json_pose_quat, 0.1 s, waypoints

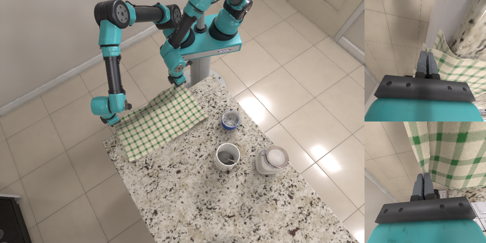R 575 -584 7, -1 0 -100, 92 39 -1, 3. L 420 -223 5, 0 1 -100, 92 39 0, 3. Camera 1076 -259 1072, -37 2 -93, 18 98 -6
{"right": {"position": [0.575, -0.584, 0.007], "rotation": [0.005, -0.552, -0.834, 0.004], "gripper": 0.003}, "left": {"position": [0.420, -0.223, 0.005], "rotation": [0.002, -0.552, -0.834, -0.003], "gripper": 0.003}}

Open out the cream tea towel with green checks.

{"right": {"position": [0.576, -0.584, 0.009], "rotation": [0.003, -0.552, -0.834, 0.001], "gripper": 0.004}, "left": {"position": [0.421, -0.223, 0.008], "gripper": 0.000}}
